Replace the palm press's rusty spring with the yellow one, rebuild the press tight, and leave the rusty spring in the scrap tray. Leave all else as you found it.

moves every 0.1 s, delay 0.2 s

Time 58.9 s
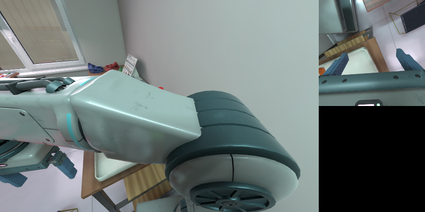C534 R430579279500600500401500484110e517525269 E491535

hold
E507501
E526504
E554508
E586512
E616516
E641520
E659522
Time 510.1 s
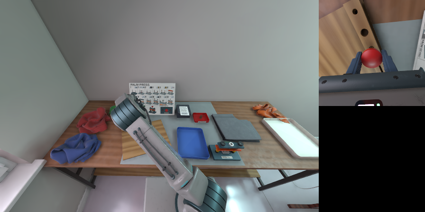C541 R453669389498600501501499600043e476568314 E500542

R500500500500500500490
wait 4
R501497500
R501494500
R501491500
R501489500
R501486500
R501483501
R501479501
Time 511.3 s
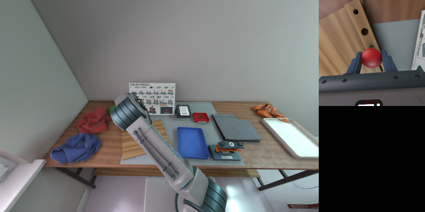C541 R453666389498600501501499600043e477566314 E500542

R501475499
R505472497
R512471495500500499500
R522468493499500498500
R530468490499500498500
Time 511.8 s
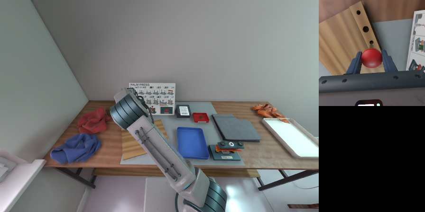C541 R454655389498600501501499600043e479561311 E500542

R540475486
R546483483
R549489483
R550492483
R550493483e522480487
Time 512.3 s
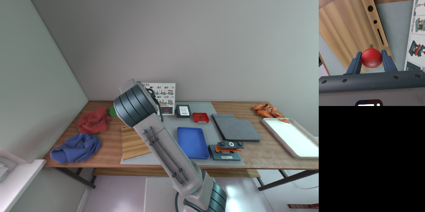C541 R470642383500600500501500600043e488548304 E500542

R550493483
R550493483
R551492483
R551491483
R551490484
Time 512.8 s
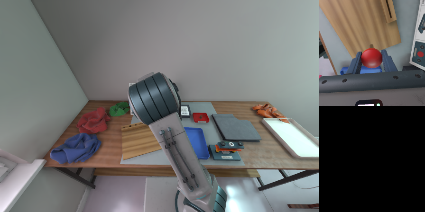C541 R495638375500600500501500600043e501536297 E500542

R551491483
R551491483
R550491482
R550491483
R550492483
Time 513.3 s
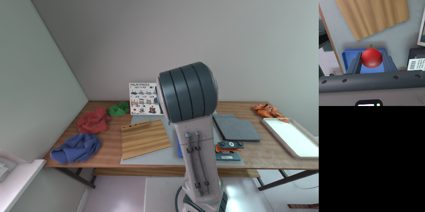C541 R521634366500600500501500600043e516529291 E500542

R550493483
R550495482
R549498481
R550500482
R550500484e509499501
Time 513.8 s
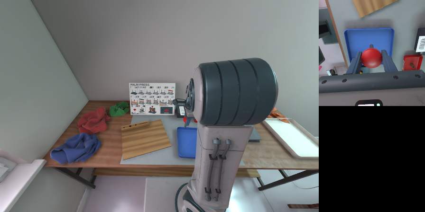C541 R547630358500600500501500600043e529524285 E500542

R551500484
R551501483
R552501483
R551501484
R550500484
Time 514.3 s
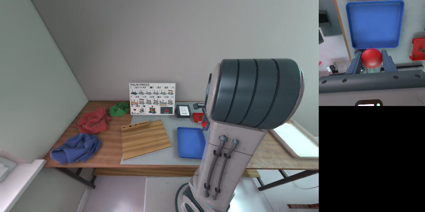C541 R573631349500600500501500600043e535524285 E500542

R551500484
R552500484
R551501483
R548504484
R542508485
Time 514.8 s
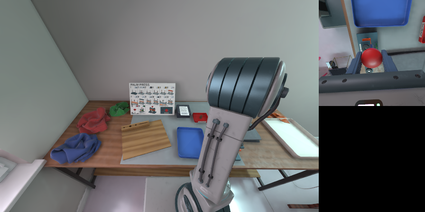C541 R599631341500600500501500600043e540526294 E500542

R526514491
R510515496
R500511499
R499504500
hold
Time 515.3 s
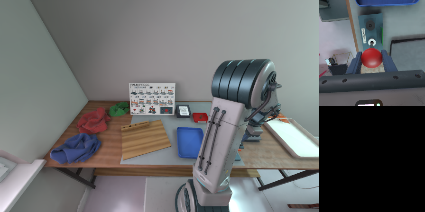C541 R615636335500600500501500600043e548530304 E500542

hold
hold
R500502500
R501506501500500501500
R501508501501500502500
R501507501501500502500
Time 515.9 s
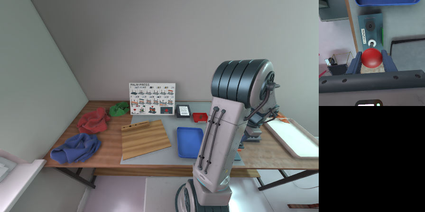C541 R615637335500600500501500600043e548531305 E500542

R501506500
R500505501
R500503501
R500502500
hold
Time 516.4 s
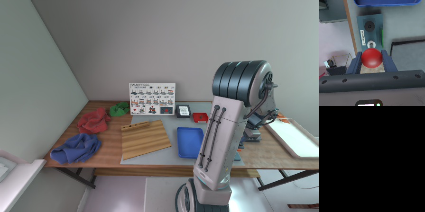C541 R616641336498600501501499600043e550532307 E500542

hold
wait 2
R500500500
R500501499
R500502499
R501503500
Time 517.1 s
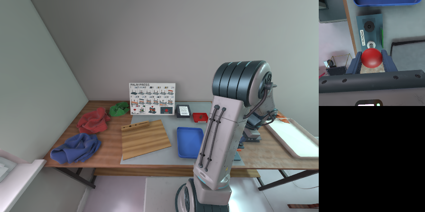C541 R616642336498600501501499600043e550532308 E500542

hold
R500502500
R499502499
hold
R500501500
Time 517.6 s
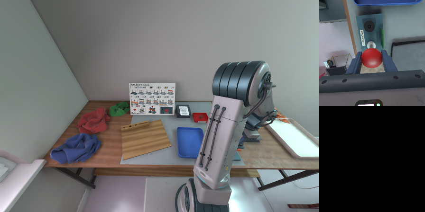C541 R616643335498600501501499600043e551533308 E500542

hold
hold
R500501500
R500504500
R500506500
R500507500
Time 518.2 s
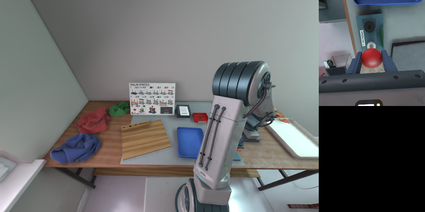C541 R616644335498600501501499600043e551533309 E500542

R500507500
R500508500
R500508500e501505508
R500508500
R500507500
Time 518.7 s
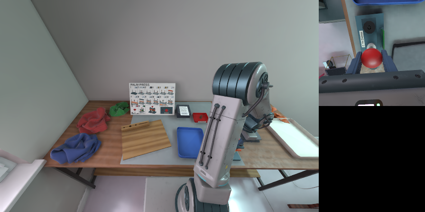C541 R616648335498600501501499600043e552534311 E500542

R500506500
R500505500
R500504500
hold
hold
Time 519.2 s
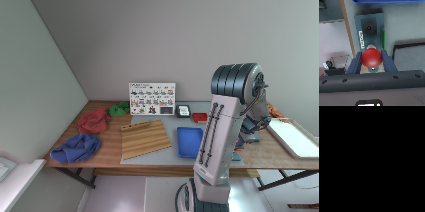C541 R616651336498600501501499600043e553536313 E500542

R500503500500500500520
hold
hold
hold
hold
hold
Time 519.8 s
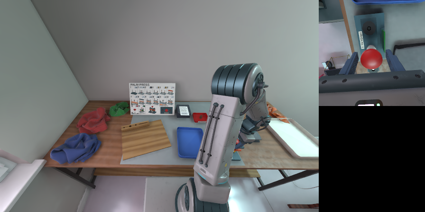C541 R616652335498600501501499600063e553536314 E500542

R500488499500500500507
R499477499
R495468500
R489468502500500499500
R477476505499500497500
